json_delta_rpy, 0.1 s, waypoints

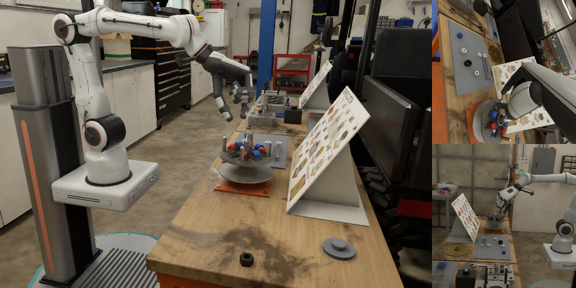R 539 -3 180, 27 -26 -93, 74 67 3, 14, tips 21 41 177, 22 91 178, 9 62 105, -14 57 94, -30 55 85. Base. Camera 718 -954 419, -23 91 -33, 97 25 1

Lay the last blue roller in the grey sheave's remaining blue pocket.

{"arm": {"position": {"x": 0.0, "y": 22.4, "z": -1.1}, "rotation": {"roll": 3.7, "pitch": 3.5, "yaw": -0.1}, "thumb": {"thumb_x": 0.2, "thumb_y": -0.4, "thumb_z": 0.0}, "index": {"index_x": -0.9, "index_y": 0.7, "index_z": -0.4}, "middle": {"middle_x": -0.5, "middle_y": 0.0, "middle_z": 0.0}, "ring": {"ring_x": -0.1, "ring_y": 0.4, "ring_z": -1.8}, "little": {"little_x": 0.2, "little_y": 0.0, "little_z": 0.1}}, "base": {"forward": -0.3, "left": 0.0, "turn_left": 0.0}}
